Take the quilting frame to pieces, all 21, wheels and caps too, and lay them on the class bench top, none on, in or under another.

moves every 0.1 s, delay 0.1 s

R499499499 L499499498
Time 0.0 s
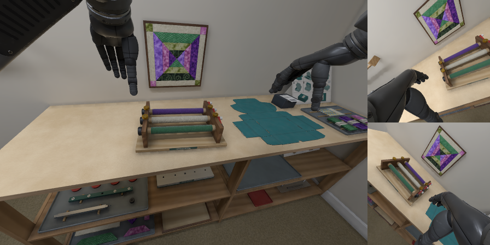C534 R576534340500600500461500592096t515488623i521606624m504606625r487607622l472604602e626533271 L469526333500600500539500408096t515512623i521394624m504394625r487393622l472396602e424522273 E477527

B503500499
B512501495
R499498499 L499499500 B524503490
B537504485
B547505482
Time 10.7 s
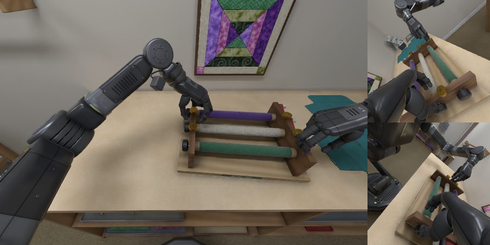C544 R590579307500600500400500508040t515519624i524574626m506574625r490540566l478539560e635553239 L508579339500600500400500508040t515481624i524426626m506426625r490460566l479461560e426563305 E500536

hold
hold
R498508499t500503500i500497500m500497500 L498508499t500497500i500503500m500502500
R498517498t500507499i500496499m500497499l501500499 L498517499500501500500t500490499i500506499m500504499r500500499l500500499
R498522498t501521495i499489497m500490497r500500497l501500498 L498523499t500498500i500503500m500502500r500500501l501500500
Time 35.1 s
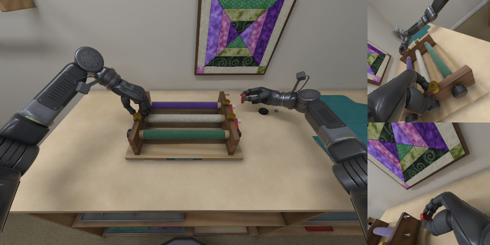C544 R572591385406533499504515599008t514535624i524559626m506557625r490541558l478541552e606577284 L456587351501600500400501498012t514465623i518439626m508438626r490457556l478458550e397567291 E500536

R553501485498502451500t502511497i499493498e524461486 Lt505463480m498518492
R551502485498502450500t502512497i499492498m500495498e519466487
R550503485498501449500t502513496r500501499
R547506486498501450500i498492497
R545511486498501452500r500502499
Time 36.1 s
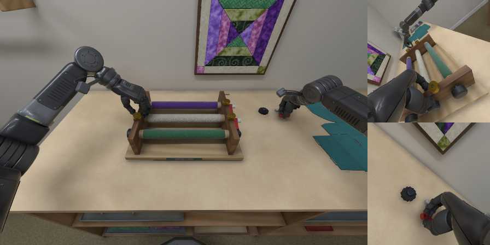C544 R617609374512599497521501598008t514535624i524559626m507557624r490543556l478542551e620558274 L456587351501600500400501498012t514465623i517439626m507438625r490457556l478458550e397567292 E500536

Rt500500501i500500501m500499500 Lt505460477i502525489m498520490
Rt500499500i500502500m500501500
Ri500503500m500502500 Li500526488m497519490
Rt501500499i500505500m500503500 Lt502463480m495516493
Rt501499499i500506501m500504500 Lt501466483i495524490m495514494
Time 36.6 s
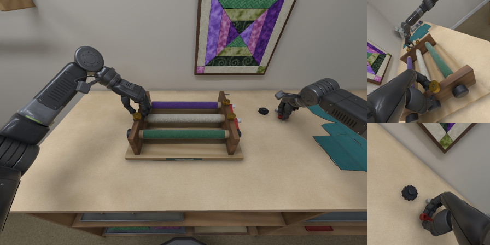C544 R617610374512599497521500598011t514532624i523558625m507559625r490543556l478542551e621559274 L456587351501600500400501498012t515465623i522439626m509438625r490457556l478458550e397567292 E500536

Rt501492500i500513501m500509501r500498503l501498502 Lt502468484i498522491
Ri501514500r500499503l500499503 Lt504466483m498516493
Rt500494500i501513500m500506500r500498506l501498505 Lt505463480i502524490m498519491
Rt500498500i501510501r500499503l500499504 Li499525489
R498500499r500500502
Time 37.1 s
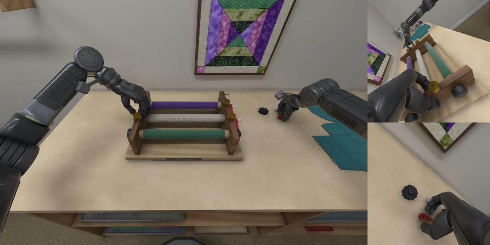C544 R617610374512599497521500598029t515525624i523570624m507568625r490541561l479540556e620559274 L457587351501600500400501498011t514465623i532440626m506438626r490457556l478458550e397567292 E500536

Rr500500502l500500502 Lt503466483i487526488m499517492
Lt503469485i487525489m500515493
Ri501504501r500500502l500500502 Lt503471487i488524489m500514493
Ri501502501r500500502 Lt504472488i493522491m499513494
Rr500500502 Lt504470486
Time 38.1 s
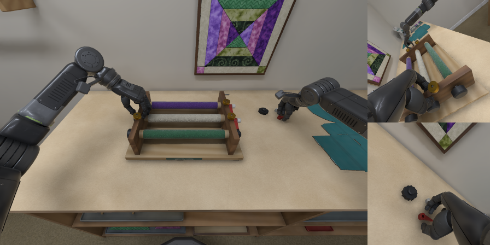C544 R617608374512599497521500598031t515524624i524572626m507568625r490540566l479539560e620559274 L456587351501600500400501498012t514465623i520439626m505438626r490457556l478458550e397567292 E500536

R474470488501499524500t500488500i500509499m500512500e508496489 Li499528487m501524487
R460476483502497537500e512501480 Li500527488m503525486
R449486478503496547500 Lm498521489
R443493475503497553500 Lt505460477m497519491
R441495476503497554500 Lt505461478i499526488m500521489
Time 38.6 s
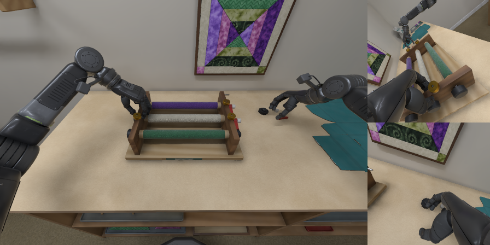C544 R597597367457591500515507599054t515512624i524582625m507581625r490540566l479539560e625558267 L456587351501600500400501498011t514465623i520439626m503438626r490457556l478458550e397567292 E500536

R441496476503497554500 Lt506460477m502524487
R439497477504497553500
R439498480503498545500 Lt504461478i496527488m500521489
R440501484502498536500e488546495 Lt502462479i496526488m497517492
R450502490501499522500e485541499 Lt502464481i495525489m497515493
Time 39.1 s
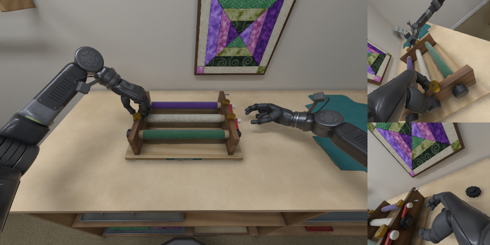C544 R565594356404528500502509600054t515512624i524582625m507581625r490540566l479539560e628573256 L456587351501600500400501498011t516465623i524439626m508438625r490457556l478458550e396567292 E500536

R466503495500500510500e487529501 Lt502466483i496524490m499516493
R483499498501500503500
Lt502467484i493525489m498515493
Lt501470486m498513495
Lt501473488i493523490m498512495
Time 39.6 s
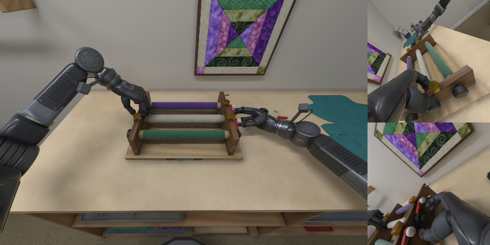C544 R553595355401514499500508600054t515512624i524582625m507581625r490540566l479539560e623585256 L456587351501600500400501497012t514465623i522439627m507438626r490457556l478458550e397567292 E500536

Lt503469485i501520492m499515493
Lt505464480i501523490m498518491
R498499500 Lt504463480i498525489
R498499500 Lt504462479i497526488
Lt504461478i497527488m498520490
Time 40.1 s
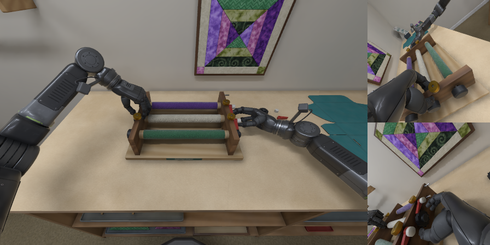C544 R553595355401514499500508600054t515512624i524582625m507581625r490540566l479539560e623585256 L456587351501600500400501498012t514465623i521439626m507438626r490457556l478458550e397567292 E500536

Lt505460476m499521489
Lt505461477i495528487
Lt504462479m499519490
Lt503464481i495526488m495514494
R497499499 Lt503467483i496524489m495512495
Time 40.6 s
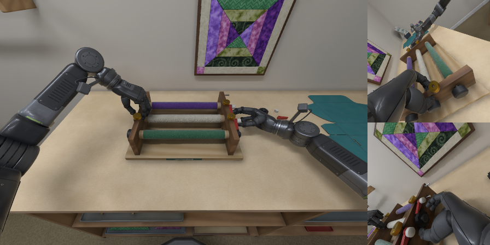C544 R553595355401514499500508600054t515512624i524582625m507581625r490540566l479539560e623585256 L456587351501600500400501498011t515465623i524439626m511438625r490457556l478458550e397567292 E500536

R493500499 Lt503469485i497522490
R489500499t500506500i500495500m500496500 Li500521492m497514494
R488500500 Lt506464480i501523490m498518491
R490499500t500511500i500490500m500491500 Lt505463480i498526489m498519491
R494499499t501504500i500498500m500499500l500500499 Li497527488
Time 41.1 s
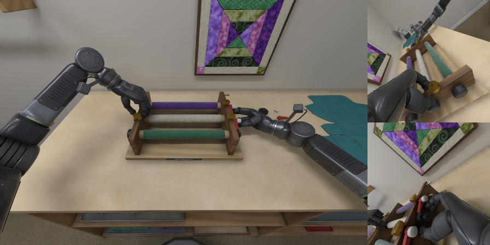C544 R549596355401514499500509600045t515517624i524577625m507577625r490540566l479539560e622586257 L456587352501600500400501498012t514465623i523438626m508438626r490457556l478458550e397567292 E500536

Rt501516497i499494499m499494499r500500498l500500498 Lt505462479
Rt503529491i498487497m499489496r500500497l501500497 Li499526489
Rt504538486i498481495m499483494r500500497
Ri498480495r500500497l501501497
R501499500t504539485i498477494m500483495r500500497
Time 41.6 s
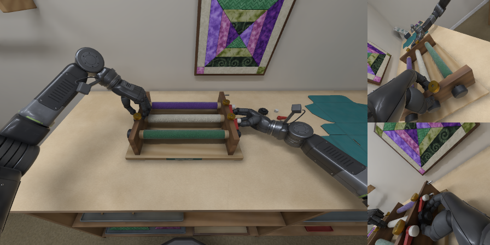C544 R549596355401514499500508600034t515523624i523574625m506571624r490540563l479539557e622586257 L456587352501600500400501498012t514464623i523438626m509438626r490457556l478458550e397567292 E500536

R504498500r500500497l500500498 Lt504463480m496518492
R507498500t505539484r500500497l500500498 Lt504464481m496517492
R510498500t505538485i498480495l500500498
R517498500500501500500t505534488i498482496m498486495r500501497l500501498 Li497525489m499519490
R522498499t505529490i499485496m498488496l500501498
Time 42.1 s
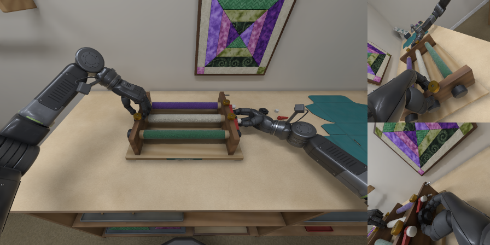C544 R552596355401514499500508600033t514523624i523572625m507571625r490540559l479540553e622586257 L456587351501600500400501498012t514464623i523438626m506438626r490457556l478458550e397567292 E500536

R531499500500500496500t504521495i500490498m499492498r500501498l500501498 Li496526488
R541498501500500490500t503517496i500491498m500494498r499501498 Lt503465482i493526488m496516493
R544495505500500478500l500501499 Lt503466483m496515494
R542495509499500465500t502516496i499491498r499502499 Lt503467483i496524489m496515493
R537495512499500455500t502521494i499489497m499492497 Lt504466482m497517492
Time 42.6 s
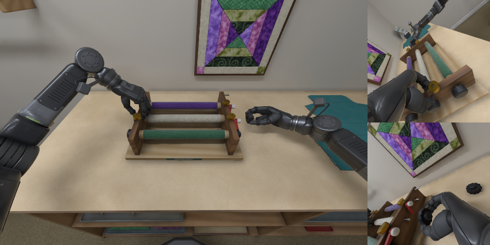C544 R570596357406534499502509600035t515522624i524573625m506571625r490541556l478541551e626580255 L456587351501600500400501498012t514465623i523439626m508438626r490457556l478458550e396567292 E500536

R536496513500500450500t504532489i498483496m499487495
R535497513500500449500t505537486i498480495m499484494 Lt507461477m498521489
R534497514500501449500t505539484i498479494m500483493 Lt508459476i503526489m499523488
R532500513500501451500 Lt508459475m501524487
R529505513500501453500 Lm504526485
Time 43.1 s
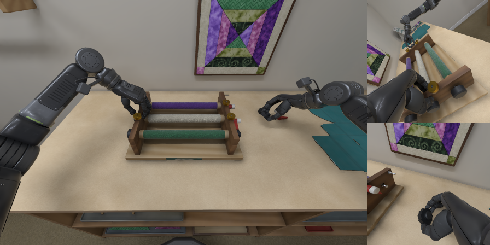C544 R594598364472596499510504599033t515524624i524573625m507571624r490543556l478542551e626563265 L456587352501600500400501498011t514464623i518438626m505438626r490457556l478458550e397567292 E500536

R523516510499500461500t505537485m499483494 Lt506459475i501527488m499523487
R513529506500500474500t504534487i498481495m499485495 Lm498522488
R505532502500499487500t504531489i498483495m499486495
R501523499t503528491i498484496m499488496 Lt504460477m496520490
R499509499t502515496i499492498m499494498 Lt503461478
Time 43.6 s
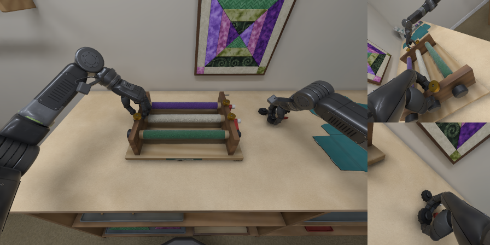C544 R603609367511599498511500599033t515524624i524573625m507571624r490543556l478542551e623564269 L456587351501600500400501498011t515464623i522438626m508438626r490457556l478458550e397567292 E500536

Rt500501500i501500500m500499500 Lt503462479i497526489
Rt500499500i500501500m501501500 Lt504463480m500521489
Rt500499500i500502500m501502500
Rt500499500i500503501m500502500 Lt504463480m502523488
Rt500499500i500504501m500503500 Lt504462479m505524486
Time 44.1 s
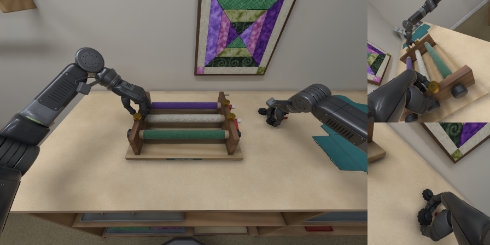C544 R603610368512599499511500599038t514520624i524573625m507573625r490543556l478542551e622565270 L456587351501600500400501498012t514465623i523439626m500438625r490457556l478458550e397567292 E500536

Rt501491499i500511500m500508500r500500503l500499503 Li496526488m503523487
Rt501487500i500517500m500510501r500499504 Lt502464481i496525489m498517492
Rt501490500i500517500m499507501r500498507l501498506 Lt502466483i496524490m498516493
Rt500497500i500513499 Lt502467483i497523490
Ri501507499r500500504l500500503 Lt502468484
